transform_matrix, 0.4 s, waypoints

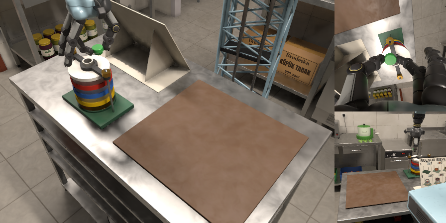R 811 -194 262, 0 1 -100, 88 -47 0, 27, tips 0 -26 175, 30 97 176, 0 25 178, -30 99 175. Base. Camera 1326 393 718, -60 -40 -69, -55 84 -1
matrix: 0.468 0.884 -0.001 0.811 0.884 -0.468 0.006 -0.194 0.005 -0.004 -1.000 0.262; gripper: 0.027; thumb: 0.000 -0.026 0.175; index: 0.030 0.097 0.176; middle: 0.000 0.025 0.178; ring: -0.030 0.099 0.175
base: 0.000 0.000 0.000

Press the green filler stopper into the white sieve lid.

matrix: 0.507 0.862 0.002 0.811 0.862 -0.507 0.002 -0.249 0.003 0.001 -1.000 0.251; gripper: 0.013; thumb: 0.000 -0.014 0.172; middle: 0.000 0.007 0.172
